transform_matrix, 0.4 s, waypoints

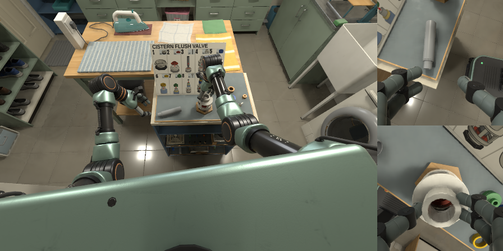R 600 -181 983, 1 0 -100, 59 -81 0, 40, tips 0 -29 144, 12 28 146, -12 29 146. L 538 137 1035, 8 -46 -88, -99 -17 0, 46, tips 0 32 146, 12 -32 147, -12 -31 147. Base. Camera 116 -9 1659, 43 -7 -90, -15 -99 0
right matrix: 0.808 0.589 0.008 0.600 0.589 -0.808 0.000 -0.181 0.007 0.005 -1.000 0.983; gripper: 0.040; thumb: 0.000 -0.029 0.144; index: 0.012 0.028 0.146; middle: -0.012 0.029 0.146
left matrix: 0.151 -0.985 0.080 0.538 -0.871 -0.171 -0.461 0.137 0.468 0.000 -0.884 1.035; gripper: 0.046; thumb: 0.000 0.032 0.146; index: 0.012 -0.032 0.147; middle: -0.012 -0.031 0.147
base: 0.000 0.000 0.000

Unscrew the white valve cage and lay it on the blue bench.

right matrix: 0.059 0.998 0.003 0.600 0.998 -0.059 0.005 -0.181 0.005 0.003 -1.000 0.983; gripper: 0.025; thumb: 0.000 0.003 0.132; index: 0.012 0.003 0.137; middle: -0.012 0.001 0.137
left matrix: 0.148 -0.985 0.084 0.538 -0.870 -0.170 -0.463 0.137 0.471 -0.005 -0.882 1.035; thumb: 0.000 0.031 0.145; index: 0.012 -0.031 0.147
base: 0.001 0.000 0.000
